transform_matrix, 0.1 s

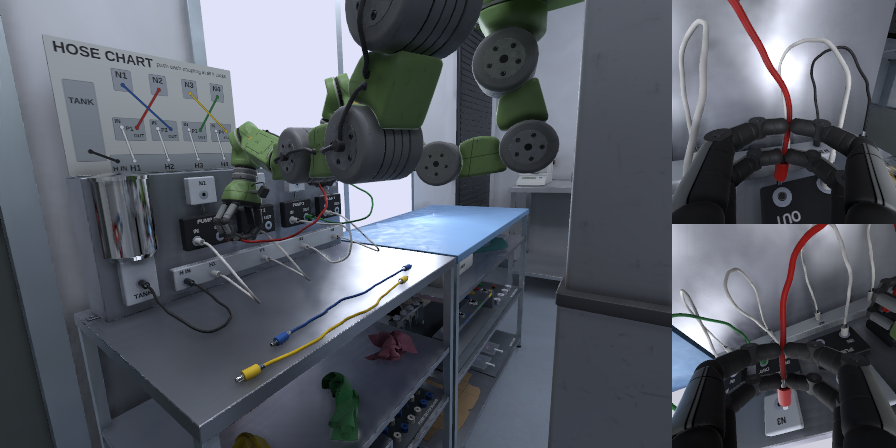R 548 -124 1104, 41 0 -91, 32 94 14, 1, tips 18 -10 131, 18 8 131, -18 9 130, -18 -10 130. L 602 108 985, -4 26 -96, 1 97 26, 0, tips 19 13 131, 18 -4 131, -18 -9 131, -18 9 131. Base. Camera -105 571 1163, 63 -75 -18, -77 -64 -5
right matrix: -0.855 0.319 0.408 0.548 0.349 0.937 -0.003 -0.124 -0.383 0.140 -0.913 1.104; gripper: 0.001; thumb: 0.018 -0.010 0.131; index: 0.018 0.008 0.131; middle: -0.018 0.009 0.130; ring: -0.018 -0.010 0.130
left matrix: -0.999 0.013 -0.039 0.602 0.002 0.966 0.260 0.108 0.041 0.260 -0.965 0.985; gripper: 0.000; thumb: 0.019 0.013 0.131; index: 0.018 -0.004 0.131; middle: -0.018 -0.009 0.131; ring: -0.018 0.009 0.131
base: 0.000 0.000 0.000

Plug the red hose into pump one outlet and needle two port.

right matrix: -0.855 0.320 0.408 0.548 0.350 0.937 -0.002 -0.124 -0.383 0.141 -0.913 1.104; gripper: 0.000; thumb: 0.018 -0.004 0.127; index: 0.018 -0.002 0.126; middle: -0.018 0.001 0.126; ring: -0.018 -0.002 0.126
left matrix: -1.000 0.008 -0.029 0.604 0.000 0.967 0.257 0.108 0.030 0.257 -0.966 0.983; thumb: 0.019 0.009 0.129; index: 0.018 0.003 0.127; middle: -0.018 -0.002 0.128; ring: -0.018 0.002 0.128
